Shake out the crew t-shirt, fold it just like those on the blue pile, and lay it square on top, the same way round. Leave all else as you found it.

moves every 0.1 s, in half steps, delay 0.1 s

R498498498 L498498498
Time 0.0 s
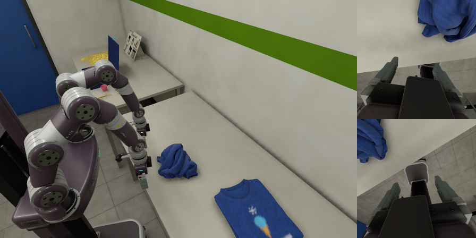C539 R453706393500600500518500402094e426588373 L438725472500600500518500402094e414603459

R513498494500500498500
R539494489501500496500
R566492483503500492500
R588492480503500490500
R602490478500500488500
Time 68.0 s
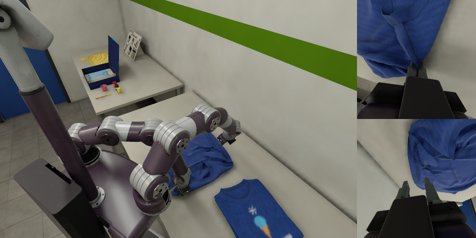C539 R553715463494585552417524450041e520622396 L492758406492598520552521417007e470637396

R439418540504496512500
R439420539506498511500
R437422541506498511500
R435420543503496510500
R437422543503496510500
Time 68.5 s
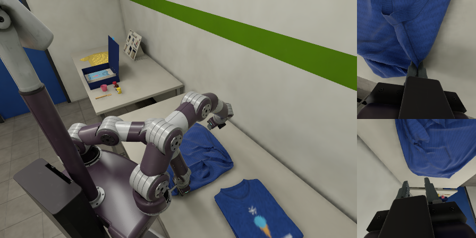C539 R538695474485582555416518449041e511609397 L492758406492598520552521417007e470637396

R439424540503498510500
R450440531503498508500
R462458521503498506500
R479476511
hold
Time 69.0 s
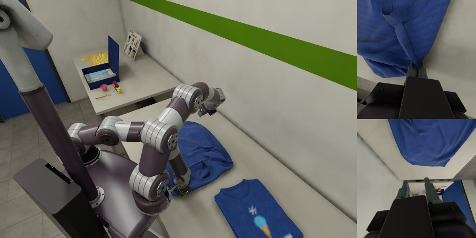C539 R526680482479580556416514448041e504602398 L492758406492598520552521417007e470637396

hold
hold
L498498500500500500540
hold
hold
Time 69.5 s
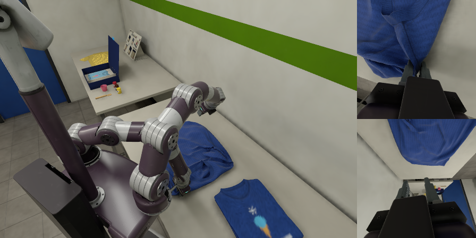C539 R526680482479580556416514448041e504602398 L492758406492598520552521417036e470637396

hold
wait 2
L502462502
L507426505
L509408507
L507410509
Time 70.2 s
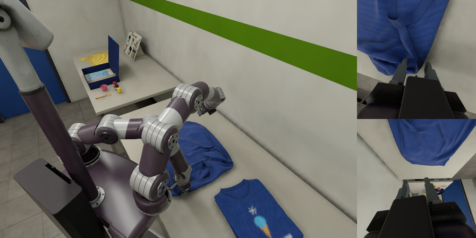C539 R526680482479580556416514448041e504602398 L493750407492598520552521417047e469631396

L507408509
L505416509
L503446506
L498478502
hold
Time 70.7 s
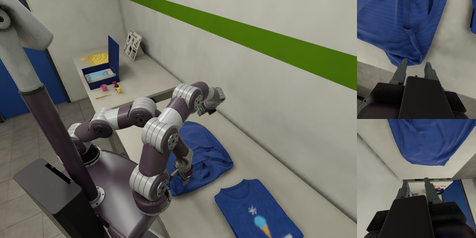C539 R526680482479580556416514448041e504602398 L495730409493598520552521417047e464614398

hold
L498498500
L499498506
L503496522504502497500
L510492543505506493500
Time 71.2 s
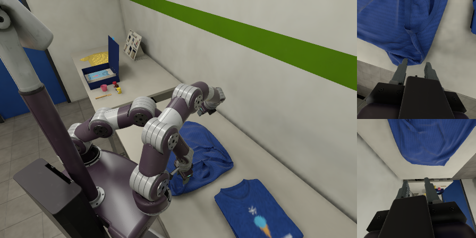C539 R526680482479580556416514448041e504602398 L496730410492598520552521417047e464614398

L515488567507510491500
L516486589511514488500
L517482609512518486500
L515478625514520486500
L508474636514524486500
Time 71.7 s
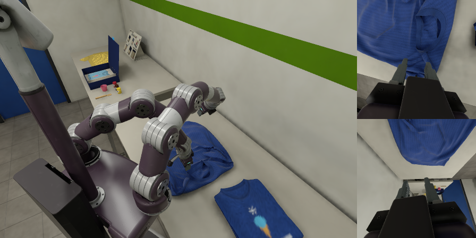C539 R526680482479580556416514448041e504602398 L500727432504596528544523413047e462612409

L499470641516528486500
L487468643515532488500
R496498499 L470470639513534490500
L451472634511536494500
L431474620508538499500
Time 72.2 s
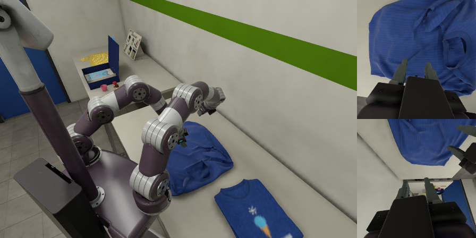C539 R526680482479580556416514448041e504601398 L497720468522591534521530407047e453608429

L413478604504540503500
L393486587501538508500
L376492569497536510500
L362496551494536515500e421482557
L351500532492534519500
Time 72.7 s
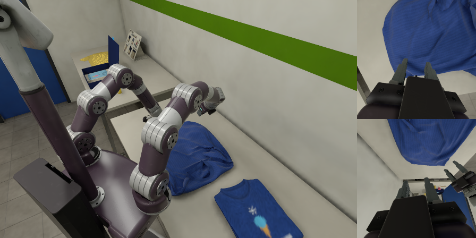C539 R525680482479580556416514448041e504601398 L471716492528592525486530406047e434603448

L345504517491530523500
L345504505489526524500
L348504494487524524500
L359502485487520524500
L372500481487516524500
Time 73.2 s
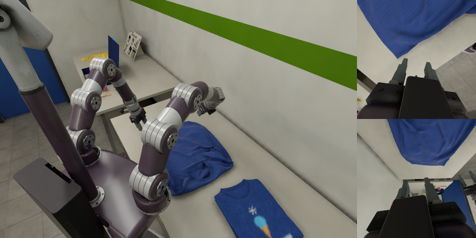C539 R525680482479580556416514448041e504601398 L431716495515598510457516411047e414599458

L393498482489514520500
L413498483490510517500
L436496486494508513500
L460498489495504509500
L483498494
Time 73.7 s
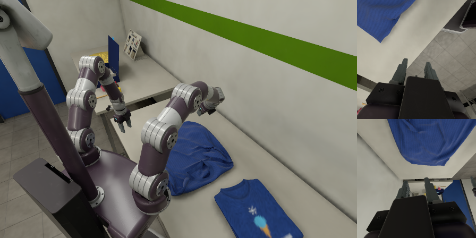C539 R525680482479580556416514448041e504601398 L408716491502600500447501415047e402597460

hold
L502498498500500502500
hold
hold
B501504496
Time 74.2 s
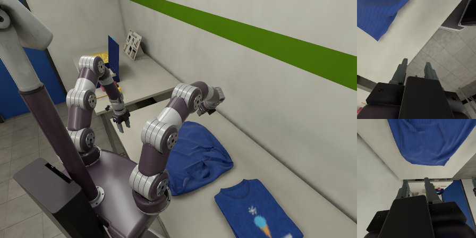C539 R525680482479580556416514448041e504601398 L406716491500600500446500416047e401597460

B503513488
B506525477
B509537466
B512547456
B515554449
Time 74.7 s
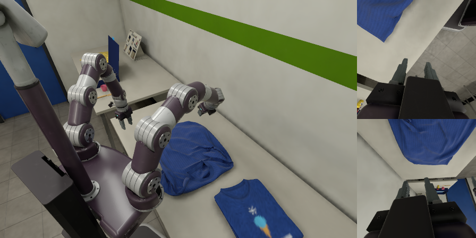C539 R526680482483580558412514455041e499602400 L409716501500600500440500420047e401597468

B517560444
B517563441
B517564440
B517563441
B516559445
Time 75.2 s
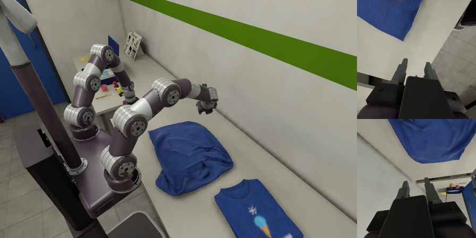C539 R528680485496580560404514474041e485602409 L416716527500600500425500434047e402597496

B514552452
B511543460
B508533469
B505521480
hold
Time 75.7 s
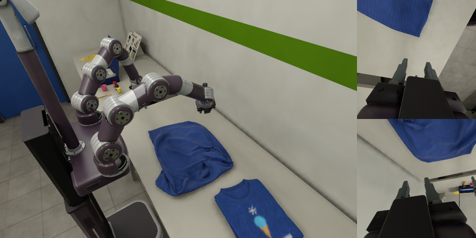C539 R529680486505580560402514489041e475601418 L425717545500600499416500446047e407596517

hold
hold
hold
hold
hold
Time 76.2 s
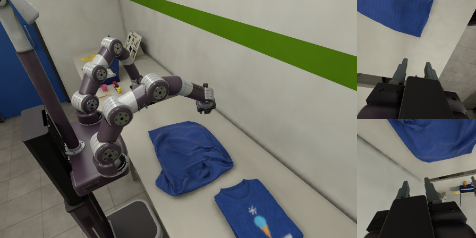C539 R529680485505580560402514489041e474601419 L426716544500600500415500447047e408596519

hold
hold
hold
R491506475498496500504 L501502496500500500495
R483516452494494499500 L503506494
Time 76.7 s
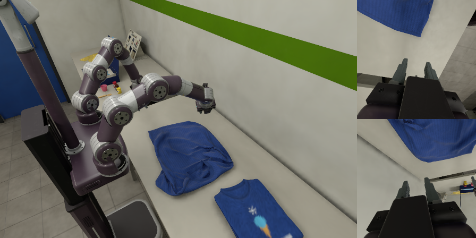C539 R529680485505580560402514489043e474601419 L426716545500600500415500447047e408597519

R476524429490490497500 L503510492500502500500
R472530411486488498500 L503512490
R469532401484486498500 L505512489502502500500
R466536400484484500500 L507512489502504500500
R464538400482484500500 L508514487
